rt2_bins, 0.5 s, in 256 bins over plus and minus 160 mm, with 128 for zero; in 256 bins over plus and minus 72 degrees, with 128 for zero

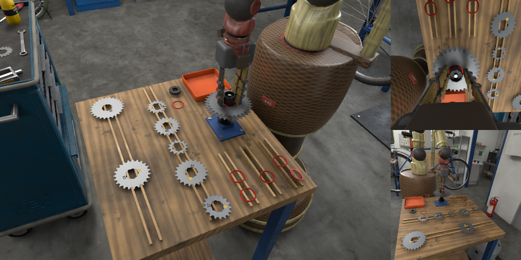R 440 -8 121, 0 0 -100, 93 -37 0, 40. Base. Camera 1000 391 668, -51 -48 -71, -71 71 3

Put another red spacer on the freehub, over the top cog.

0 128 128 129 128 128 128 148 128 128 128
